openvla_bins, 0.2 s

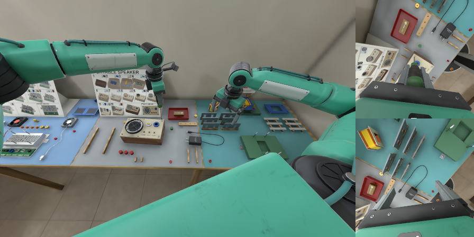R 221 -19 581, 0 66 75, 64 58 -50, 110. L -88 -90 581, 3 64 76, 30 72 -62, 29. Base. Head -20 49. Camera 610, 0 -66 -75

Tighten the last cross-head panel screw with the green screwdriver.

128 128 128 128 128 128 255 128 127 129 128 72 61 0 128 128 128 128 128
